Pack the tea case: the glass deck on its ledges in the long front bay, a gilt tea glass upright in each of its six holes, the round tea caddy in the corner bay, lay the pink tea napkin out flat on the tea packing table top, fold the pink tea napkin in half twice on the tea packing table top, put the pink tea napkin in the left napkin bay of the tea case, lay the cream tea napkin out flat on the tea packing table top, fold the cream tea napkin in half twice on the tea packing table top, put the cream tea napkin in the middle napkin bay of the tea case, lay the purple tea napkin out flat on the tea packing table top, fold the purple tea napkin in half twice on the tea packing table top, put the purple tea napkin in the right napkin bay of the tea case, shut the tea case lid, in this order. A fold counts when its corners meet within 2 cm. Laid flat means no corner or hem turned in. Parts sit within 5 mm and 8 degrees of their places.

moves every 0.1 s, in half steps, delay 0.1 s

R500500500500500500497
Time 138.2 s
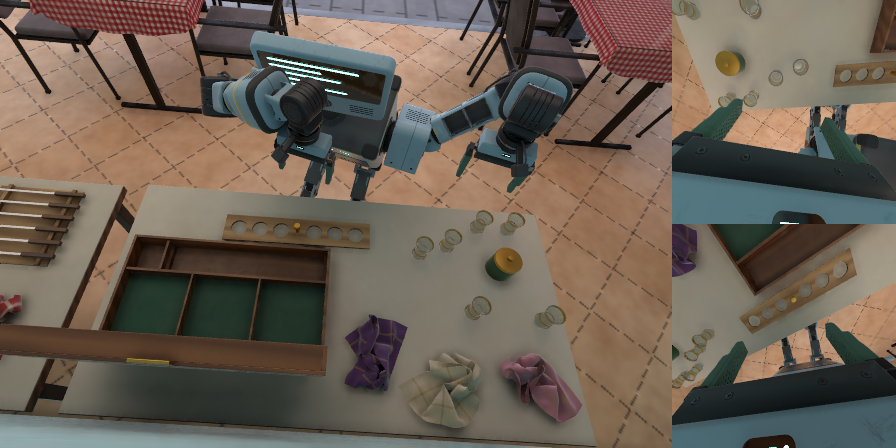C560 R495676385499600500406499535110e441657428 L600666376500600500406500534110e630649437

R498506500
R498514500500498500490
R494530503500494500500
R490546505500490500489
R489562507500486500500
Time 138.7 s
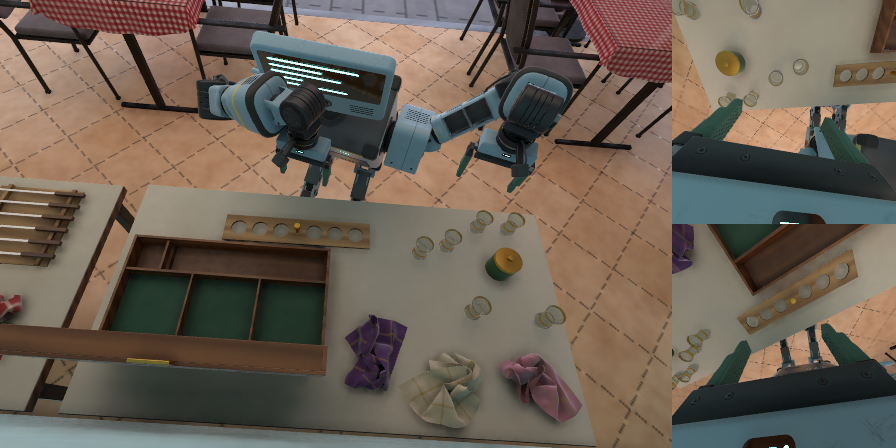C560 R494681386499600500405499532092e439659427 L600666376500600500406500534110e630649437

R489572507500484500490
R487578507500484500500
R485580509502482500489e457540492
R485582509502482500500e461536495
R489578509500484500491
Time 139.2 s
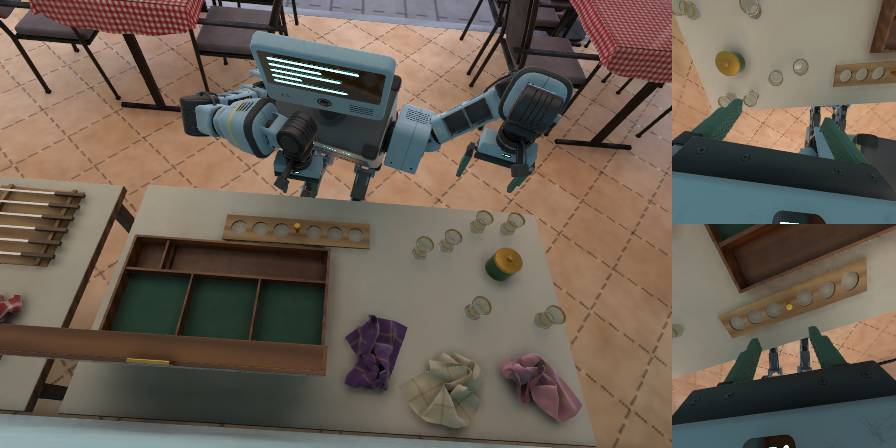C560 R490704388499600500401499515067e425671424 L600666376500600500406500534110e630649436

R491578509500486500500
R491576507500486500496
R492576505
R494580504500496500497
R496576502e485534493
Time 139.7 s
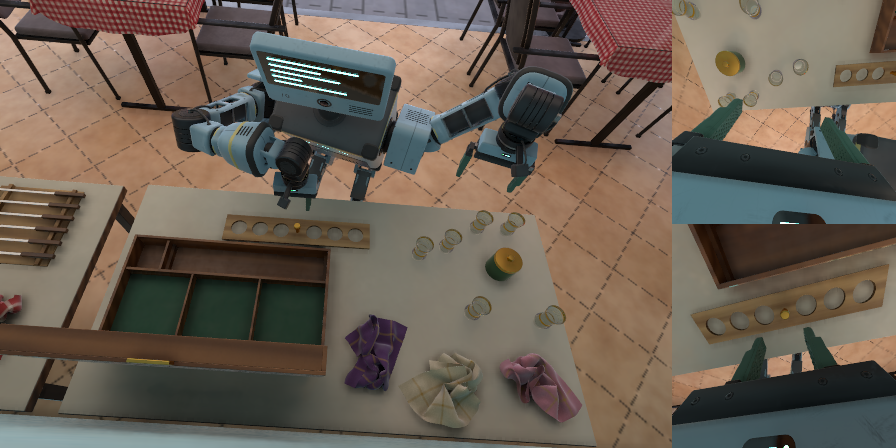C560 R488723390498600500400498505051e419680422 L600666376500600500406500534110e630649436

R498566500e490528495
R500550498e496522494
R500534498
R500516498
R500508500
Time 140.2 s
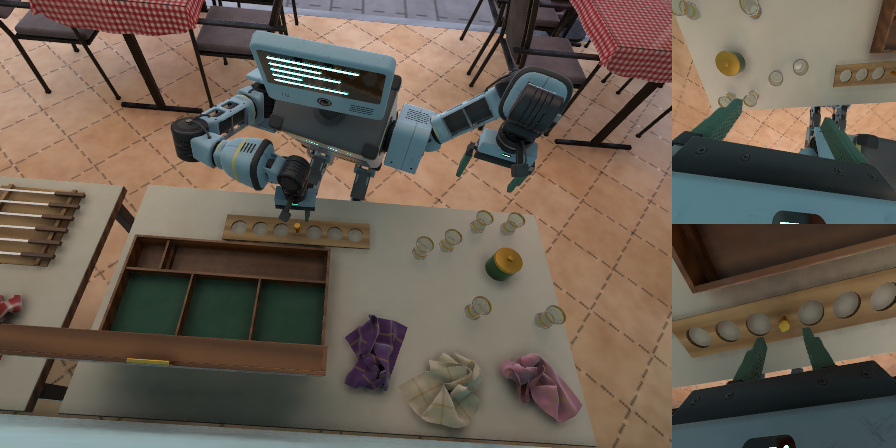C560 R487737390498600500400498505051e416687420 L600666376500600500406500534110e630649437

hold
hold
R500504500500500500503
R500510500500500500496
R500522500
R500532500500502500489
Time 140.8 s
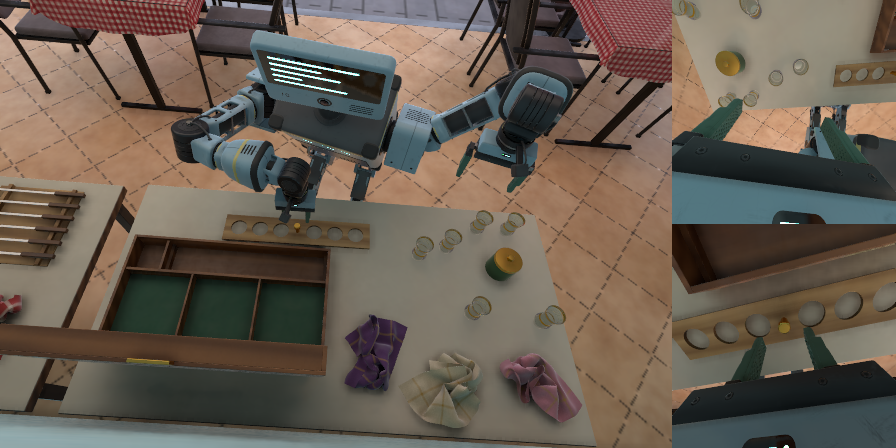C560 R487739390498600500400498505054e416688420 L600666376500600500406500534110e630649437

R500540500
R500542500
R500540500
R500536500500500500497
R500526500
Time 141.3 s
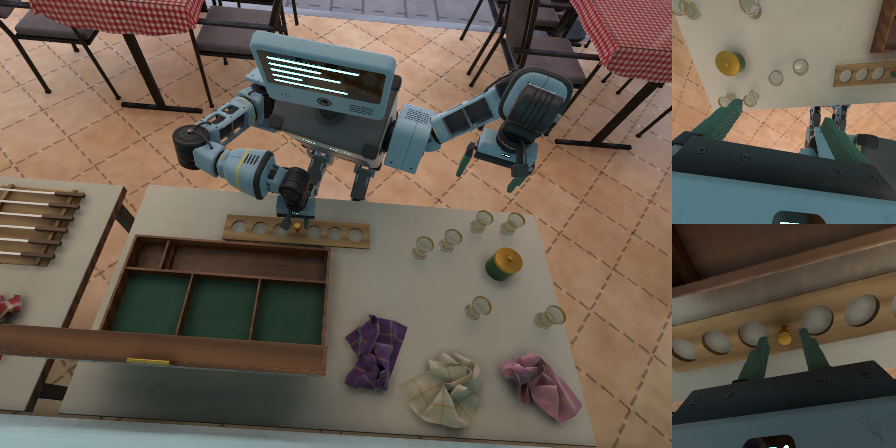C560 R487750390498600500400498506040e416695418 L600666376500600500406500534110e630649437

R500516500
hold
hold
hold
R500500500500500500460
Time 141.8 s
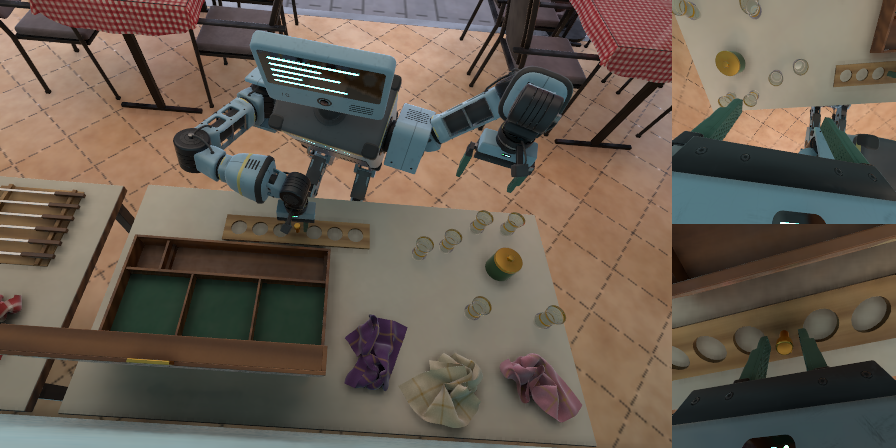C560 R487753390498600500400498506040e416696418 L600666376500600500406500534110e630649437

hold
hold
hold
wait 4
R500492500
R498484500
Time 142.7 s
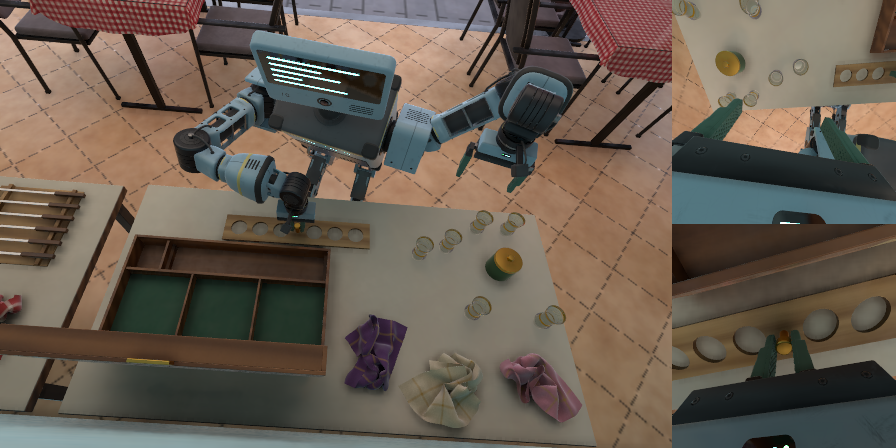C560 R487753390498600500400498506021e416696418 L600666376500600500406500534110e630649437

R500470500e498480504
R500456500e503472506
R500442500e501468508
R500438498e506468505
R497438494e505466508
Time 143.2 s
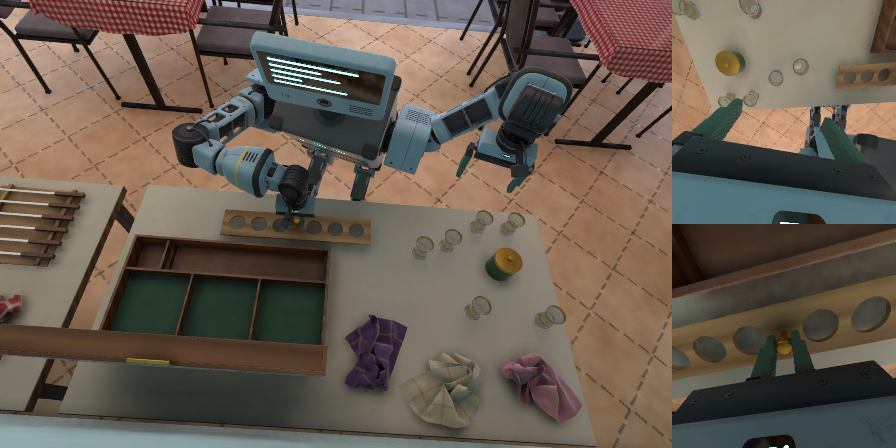C560 R487742390498600500400498506021e416689420 L600666376500600500406500534110e630649436

R494446495
R485458487
R474472478
R463484469
R455492464
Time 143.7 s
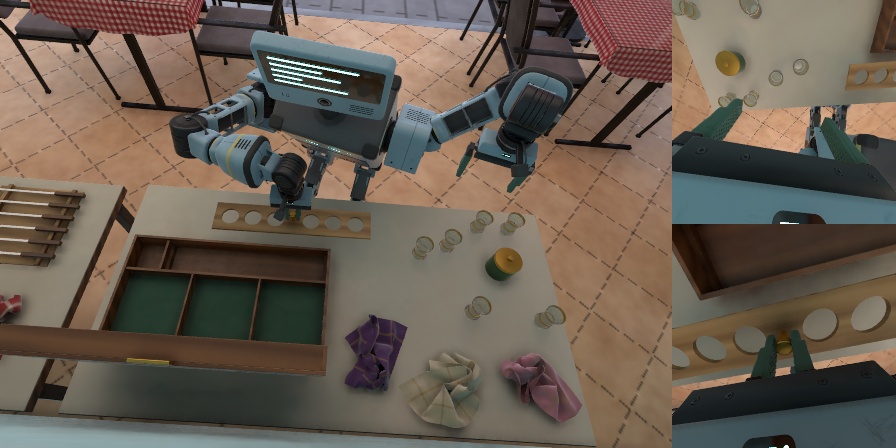C560 R483731386498600500400498506021e415685422 L600666376500600500406500534110e630649437

R453498462
R450498460
R452498458
R452500456
R452500456
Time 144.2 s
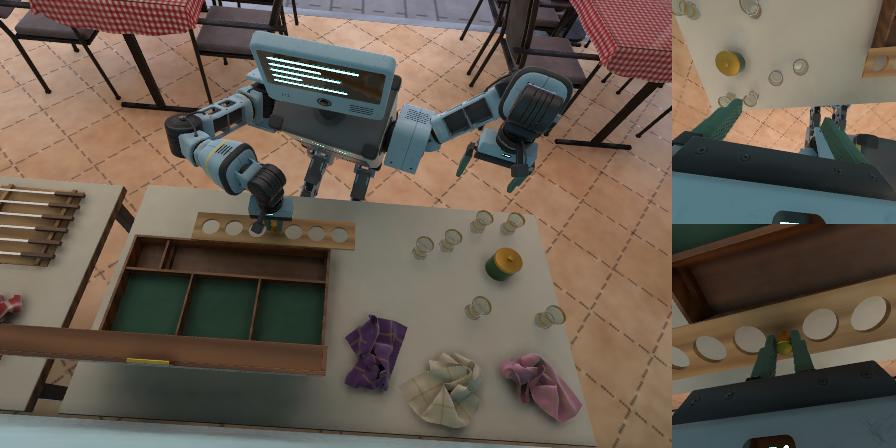C560 R470730375499600500400499506021e411688423 L600666376500600500406500534110e630649437

R452500458
R452500460e498498502
R450500460
R453500462
R457504466500502500500
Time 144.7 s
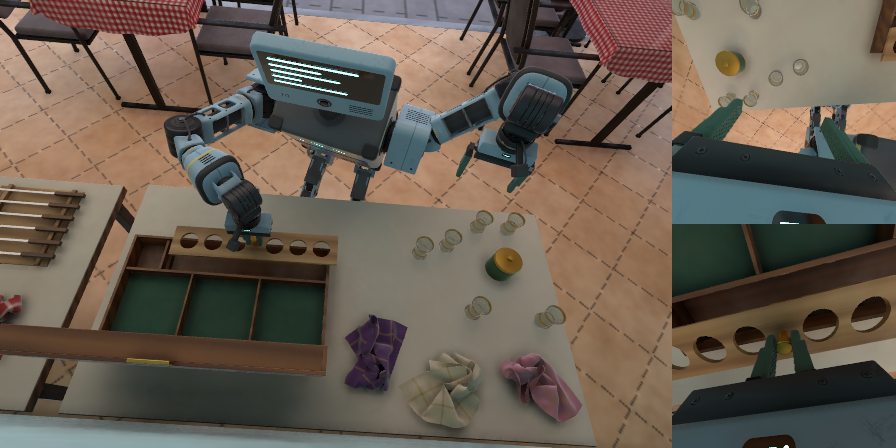C560 R458730364499600500400499506021e411689423 L600666376500600500406500534110e630649436

R472516476
R487528487
R496526494
R498516498
R500506500
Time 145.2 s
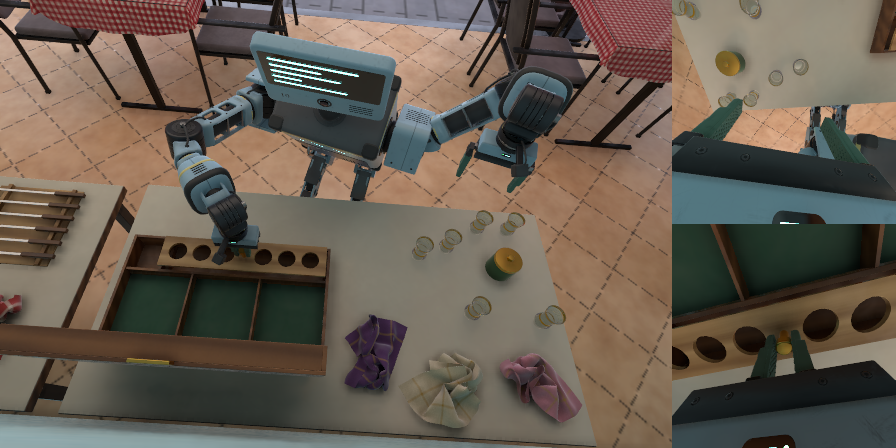C560 R451735358499600500400499506021e410692422 L600666376500600500406500534110e630649436

hold
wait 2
R500500500
R500502500
R500506498
R498508498
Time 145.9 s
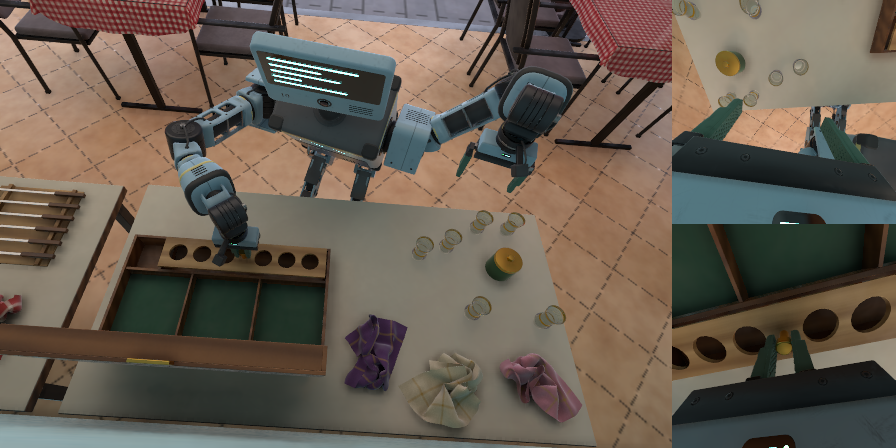C560 R451737358499600500400499506021e410693422 L600666376500600500406500534110e630649436

R498510498
R500512500
R500512500
R500510500
R500508500
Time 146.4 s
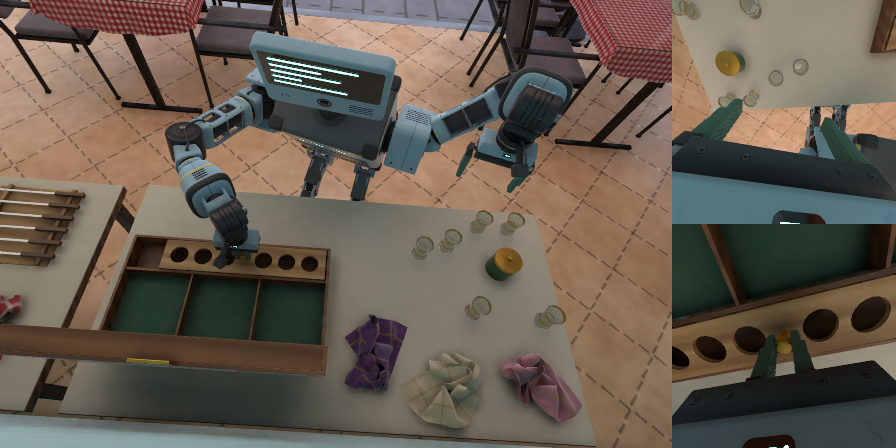C560 R451740358499600500400499507021e410695422 L600666376500600500406500534110e630649436

R500510500
R500510500
R502510500
R502510500
R500512500
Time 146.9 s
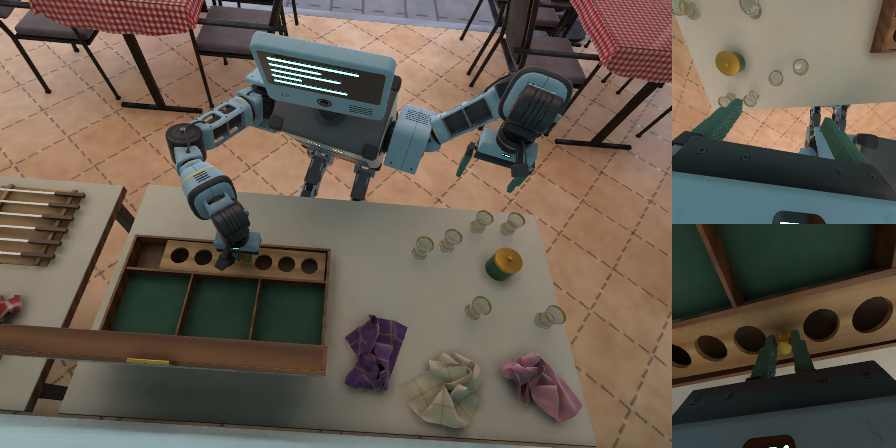C560 R451742358498600500400498507021e410696422 L600666376500600500406500534110e630649436

R500514500500500496500
R500514500
R500500500
hold
hold
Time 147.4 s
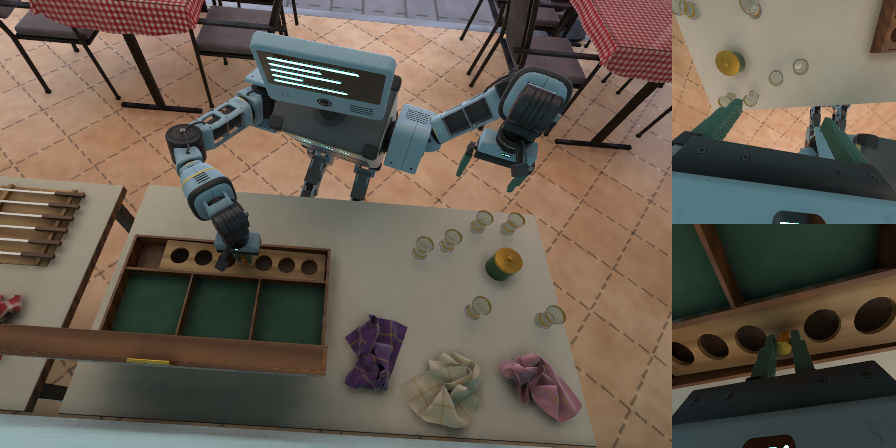C560 R451744358499600500400499507021e409697422 L600666376500600500406500534110e630649436

hold
R500500500500500500500
hold
R502500500
R502498502500500498500
R504498502
R504498502
R504498500
R502498500
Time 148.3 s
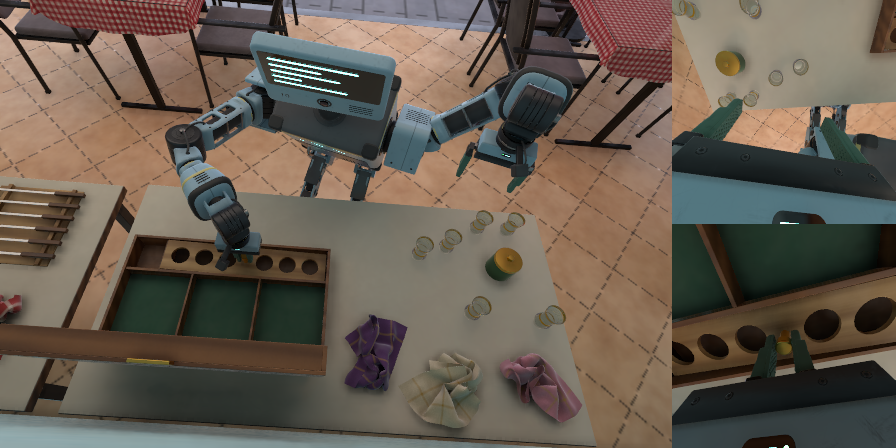C560 R451743358499600500400499507021e409697422 L600666376500600500406500534110e630649436

R502498500500500500500
hold
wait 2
R498500500
R498502500
R500506500
